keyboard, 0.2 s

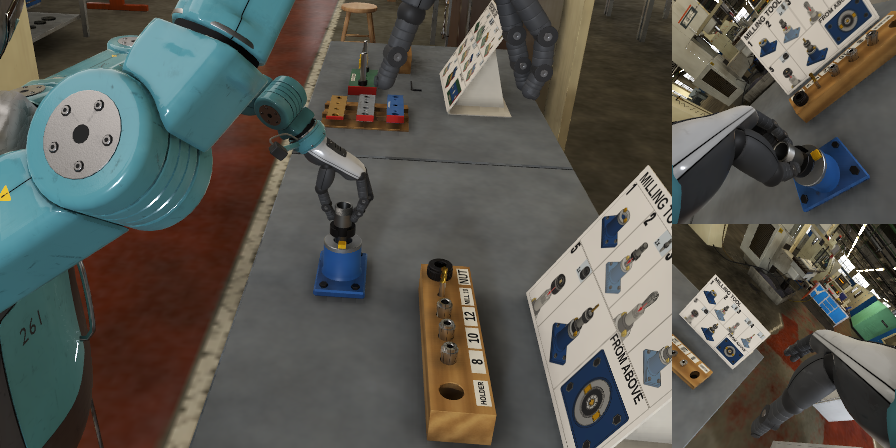R 105 161 559, 0 100 0, 100 0 2, 96, tips 15 -12 123, 21 106 124, 4 106 125. L 29 559 1076, 2 100 0, -100 2 -2, 23, tips 15 -29 124, 22 -67 125, 4 -66 125. Base. Camera 691, 1 48 88, 100 -3 0

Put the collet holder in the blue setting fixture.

L> f3 x15
